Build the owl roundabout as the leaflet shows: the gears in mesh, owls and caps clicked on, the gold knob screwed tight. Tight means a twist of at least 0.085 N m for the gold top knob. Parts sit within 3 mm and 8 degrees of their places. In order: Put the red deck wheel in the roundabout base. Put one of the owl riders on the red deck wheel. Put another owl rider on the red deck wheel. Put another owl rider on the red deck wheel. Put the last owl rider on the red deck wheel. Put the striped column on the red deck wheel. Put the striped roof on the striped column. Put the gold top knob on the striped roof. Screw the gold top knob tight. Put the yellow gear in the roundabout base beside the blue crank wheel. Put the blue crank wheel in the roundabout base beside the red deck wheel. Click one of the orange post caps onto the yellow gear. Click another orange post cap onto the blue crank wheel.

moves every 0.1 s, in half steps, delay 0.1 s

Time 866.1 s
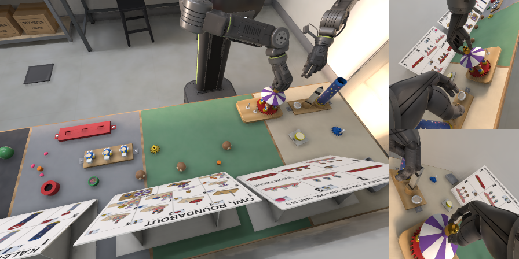C560 R588646387500600498557499418009t506524605i519553605m506538558r492534552l482534547e500586411 L622644411500600499527501596026t513480605i520442605m505441605r491466555l482466549e670589496

Rt508511497i497491498
Rt504500500i498501501
Rt502498500i498503500
Rt502496500i499505500
Rt499496500i501504500
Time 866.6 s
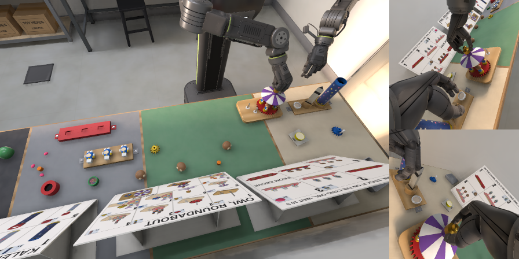C560 R588645387500600498557499418013t513522605i513557606m506538558r492534552l482534547e500586411 L622644411500600499527501596026t513480605i520442605m505441605r491466555l482466549e670589496

Rt493498500i507502500
Rt487503500i512497500
Rt485507500i513493500
Rt490508499i508492499
Rt499509500i502492499
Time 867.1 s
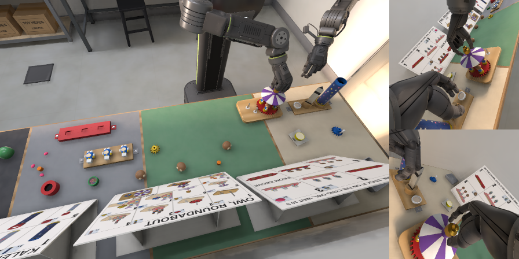C560 R588646387500600498557499418013t501522605i524557606m506538558r492534552l482534547e500586411 L622644411500600499527501596026t513480605i520442605m505441605r491466555l482466549e670589496

Rt506511500i496490498
Rt509511499i494490497
Rt510507500i495493498
Ri495494498
Rt510506499i495495498
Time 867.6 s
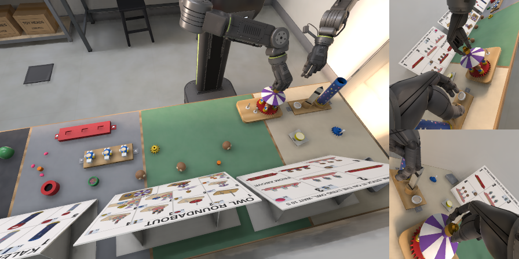C560 R588646387500600498557499418003t500528605i525549605m506538558r492534552l482534547e500586411 L622644411500600499527501596026t513480605i520442605m505441605r491466555l482466549e670589496

Rt510507498i494494497
Rt511508497i494494497
Rt510509497i494493497
Rt510510497i495492497
Rt509511497i496491497
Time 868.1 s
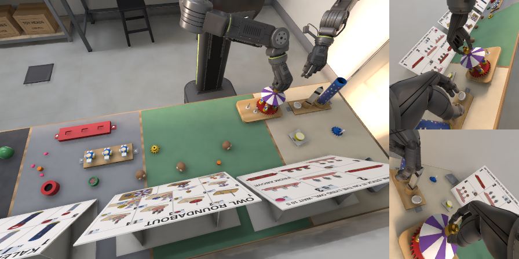C560 R588646387500600498557499418010t508523605i517554605m506538558r492534552l482534547e500586411 L622644411500600499527500596026t513480605i520442605m505441605r491466555l482466549e670589496

hold
Rt503499499i498502500
Rt501496499i499505500
Rt500496500i500505500
Rt495498500i504503500
